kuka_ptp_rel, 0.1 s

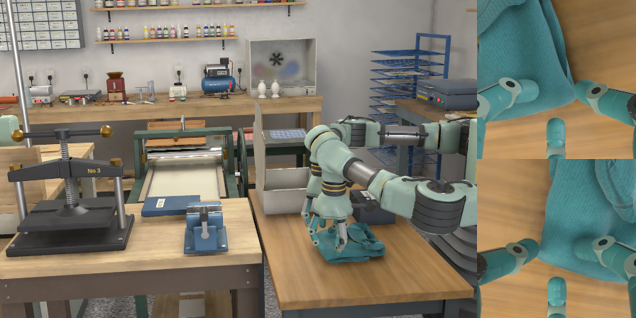R joints 91 19 -83 84 -127 115 131, 545 -57 45, 0 6 -100, 25 97 6, 36, tips 0 -26 147, 23 13 147, -22 13 147. L joints 89 20 -80 84 -131 119 129, 548 68 44, -1 -6 -100, -27 96 -6, 36, tips 0 26 147, 22 -13 147, -22 -13 147. Torso joints 266. Base. Camera 853 1266 622, -6 -96 -27, -100 7 -3

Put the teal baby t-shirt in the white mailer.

R: PTP_REL {A1 -0.23, A2 -0.08, A3 -0.04, A4 -0.07, A5 -0.11, A6 -0.19, A7 0.09}
L: PTP_REL {A1 -0.18, A2 -0.04, A3 -0.01, A4 0.05, A5 -0.08, A6 -0.13, A7 0.13}
